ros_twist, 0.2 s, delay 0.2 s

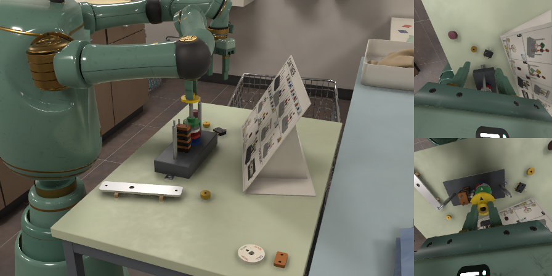R 426 -61 198, 0 0 -100, 52 86 0, 23. L 544 92 201, 0 0 -100, 56 -83 0, 56. Base. Camera 189 -1278 662, 20 87 -44, 97 -23 0

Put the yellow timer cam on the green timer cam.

right_twist: {linear: {x: 0.001, y: -0.007, z: -0.017}, angular: {x: 0.00, y: 0.00, z: 0.00}}
right_gripper: {position: 0.012}
left_twist: {linear: {x: 0.000, y: 0.000, z: 0.000}, angular: {x: 0.00, y: 0.00, z: 0.00}}
left_gripper: {position: 0.056}
cmd_vel: {linear: {x: 0.000, y: 0.000}, angular: {z: 0.00}}
